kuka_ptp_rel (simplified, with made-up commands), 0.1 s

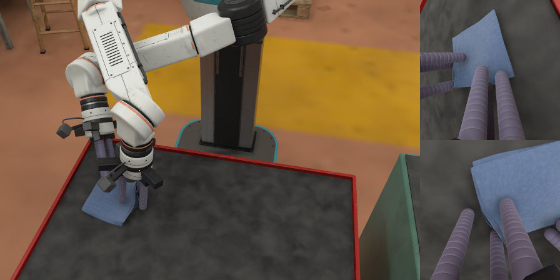R joints 103 4 52 48 -40 -85 -142, 796 -78 975, 11 -11 -99, 40 -90 15, 41. L joints 90 -18 72 52 -95 -102 91, 749 -160 984, 66 34 -67, -10 -85 -52, 13. Torso joints 792. Camera 1327 205 1766, -68 -14 -72, -20 98 0

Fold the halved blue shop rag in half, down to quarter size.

R: PTP_REL {A1 0.23, A2 0.26, A3 -0.04, A4 0.45, A5 -0.02, A6 0.08, A7 0.08}
L: PTP_REL {A1 -0.05, A2 0.03, A3 -0.09, A4 0.02, A5 -0.05, A6 0.10, A7 0.00}
